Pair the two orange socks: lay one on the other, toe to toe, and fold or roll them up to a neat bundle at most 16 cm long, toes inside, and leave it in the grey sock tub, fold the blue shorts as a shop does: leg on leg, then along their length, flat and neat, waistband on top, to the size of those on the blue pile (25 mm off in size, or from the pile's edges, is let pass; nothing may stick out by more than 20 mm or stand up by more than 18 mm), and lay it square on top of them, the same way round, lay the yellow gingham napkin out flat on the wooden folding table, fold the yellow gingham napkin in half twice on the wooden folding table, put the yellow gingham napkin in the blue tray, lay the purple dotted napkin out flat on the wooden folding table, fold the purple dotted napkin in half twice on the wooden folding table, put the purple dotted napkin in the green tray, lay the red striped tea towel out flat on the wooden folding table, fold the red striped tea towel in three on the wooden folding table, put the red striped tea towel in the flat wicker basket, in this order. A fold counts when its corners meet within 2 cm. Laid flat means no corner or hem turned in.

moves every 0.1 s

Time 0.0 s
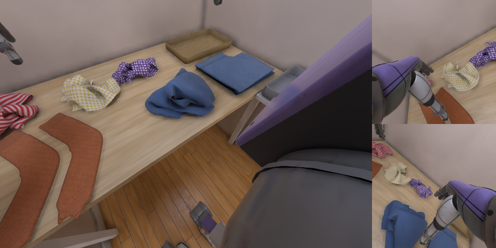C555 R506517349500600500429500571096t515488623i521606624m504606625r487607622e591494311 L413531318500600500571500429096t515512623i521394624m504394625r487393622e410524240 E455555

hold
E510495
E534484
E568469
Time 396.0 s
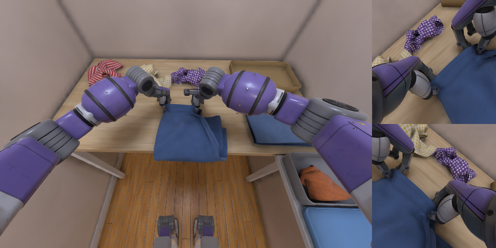C557 R512623350496598479486521597002t516537624i524554625m506554625r490543556e578561291 L476623352503598481469483407000t516459622i524445625m506446624r490458556e419571281 E500557

Lm499508496r500499499
Rm499490495 Lt501483493i497512496m499509496
Lr500499500
hold
Lt502481492
Li498512495
Lm499509496
hold
Ri497490496
hold
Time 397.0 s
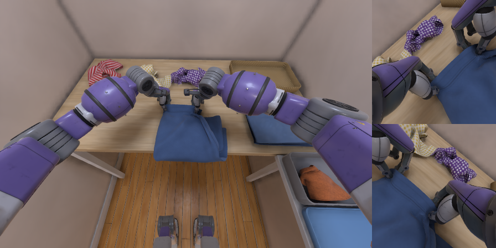C557 R512623350496598479486521597002t516538624i523555625m506554624r490543556e578561291 L476623352503598481468483407000t516459623i525447625m505447624r490457556e419571281 E500557

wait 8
R501498500 L499497500
R500493499 L499492500
R500488499 L500487499
R501483499 L500484498
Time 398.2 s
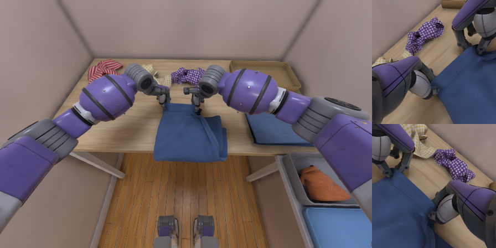C557 R512620349496598479486521597001t516538624i523555625m506554624r490543556e579560291 L476620352503598481469483407000t516459623i525447625m505448624r490457556e418570281 E500557

R501480498502499500500 L500480496501499500500
R501477496503499500500 L500477494503499499500
R501474493505498501500 L499474491505498499500
R501472491508498502500 L498472488506498499500e484493494
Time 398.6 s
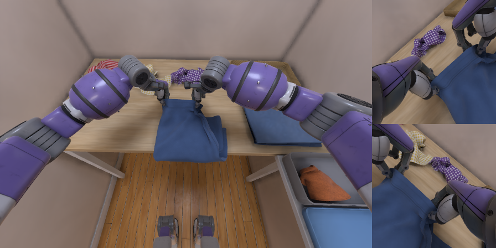C557 R512610347496599483484516597001t516538624i523555625m506554624r490543556e582557291 L476610350504599486470487405000t516459623i525447625m505448624r490457556e414568280 E500557

R501471490509497502500 L499471486507498499500e483493492
R502469489509497502500 L499469485508497498500e483494491
R502469489509497501500 L498470485508497498500
R501470490509497501500e514489496 L498471485508497498500
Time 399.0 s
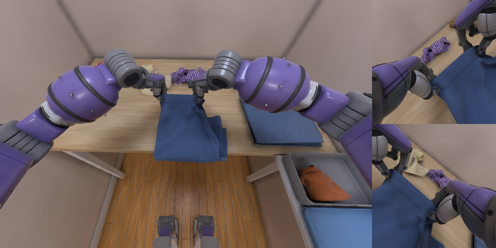C557 R512597343493600497480502598001t516538623i524555625m506554624r490543556e589554288 L475597344507600498474499404000t516459623i525446626m505448624r490457556e407566276 E500557

R501475492508497501500 L499476488506497498500
R501483494505498501500 L500483492504498499500
R501491498 L500491496
R501497500
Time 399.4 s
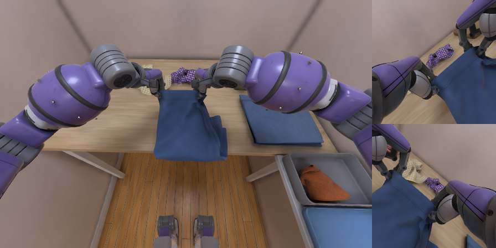C557 R513589341492600505477493597001t516538623i524555625m506554624r490543556e593552287 L475589340508600505477507403000t516459623i525446626m505448624r490457556e405565275 E500557

R501500500500500500500
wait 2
R500500501
hold
R501496500501500500500 L500495500501500500500
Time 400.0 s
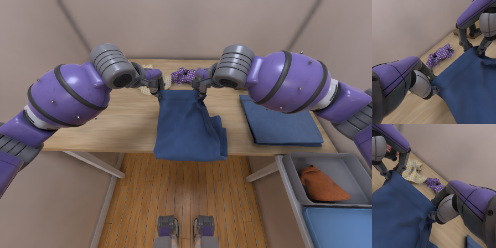C557 R513589341492599505477493597001t516538623i524555625m506554624r490543556e593552287 L475589340508600505477507403000t516459623i525446626m505448624r490457556e405565275 E500557

R502489499502500501500 L501488499502500501500
R503480499503500502500 L502478498504500502500
R503472498504500502500t502520492 L503469498505500502500
R504468497505500502500 L503464497505501502500
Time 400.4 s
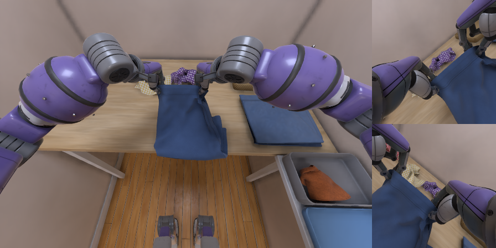C557 R513582340489599510477488597001t516538623i524555625m506554624r490543556e595549286 L476581340506599510477511403000t516459623i525446626m505448624r490457556e405562277 E500557

R504467497506501502500e508485499 L503463497505501502500
R504467498506501502500 L504464497505500502500
R505466498505500502500 L504464497505500502500
R505466498504500502500 L504464498505500502500
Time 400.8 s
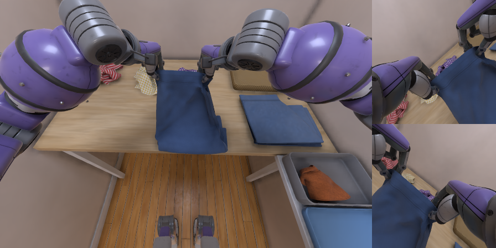C557 R515567340486597518478479595001t516538623i524555625m506554624r490543556e598544286 L478565339504598518476518405000t516459623i525446626m505448624r490457556e407557282 E500557

R505466499504500501500 L504464499504500502500e507480515
R505466499504500501500 L504464499503500502500
R505466499503500502500 L504464500503500502500
R504470499503500502500 L504469500503500502500
